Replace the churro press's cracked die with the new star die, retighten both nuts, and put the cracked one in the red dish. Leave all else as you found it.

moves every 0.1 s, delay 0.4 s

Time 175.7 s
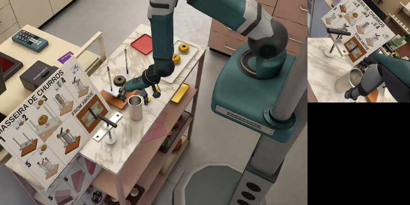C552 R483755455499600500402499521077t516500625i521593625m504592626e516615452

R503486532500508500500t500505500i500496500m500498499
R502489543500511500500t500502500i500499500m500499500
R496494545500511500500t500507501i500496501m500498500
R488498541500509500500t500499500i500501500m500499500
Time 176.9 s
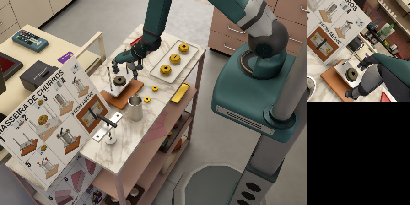C552 R471747485500600500409500542072t515503625i521591625m504590625e524609465

hold
hold
hold
hold
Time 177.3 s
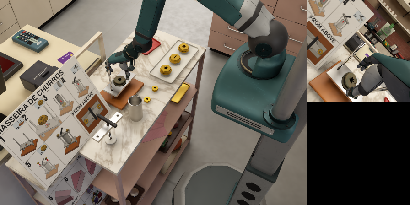C552 R465752489500600500409500542071t515504625i521590626m504590625e520617468

R500505501t500501500i500499500m500499500
R500510501t500507500i500495500m500497500
R500515501t500501500i500499500m500499500
R500517500t500507500i500495500m500496500
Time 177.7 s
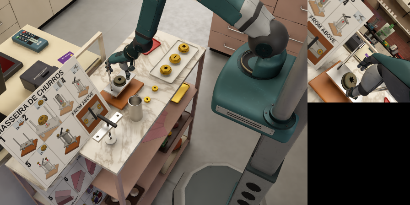C552 R465752489499600500409499542072t515504625i521590626m504590625e520617468

R500517500t500501500i500498500m500499500
R500514500t500509500i500493500m500496500
R500508500t500497500i500502500m500501500
Rm500501500
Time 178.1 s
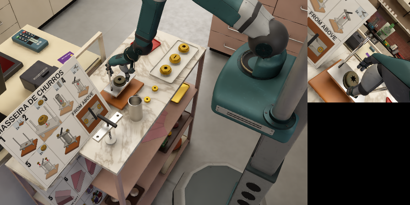C552 R465757489499600500409499542066t515507625i521588626m504589625e519620468

Rt500494499
Rt500502499i500496500m500495500
Rt500503500i500496500m500495500
Rt500505500i500496500m500495500
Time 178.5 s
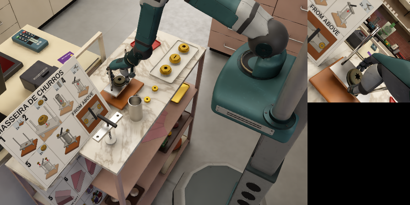C552 R465761489499600500409499542060t515510625i521584626m504586625e516625469

Rt500505500i500495500m500495500
Rm500495500
Rt500504500i500495500m500499500
Rt500503500i500498500m500499500
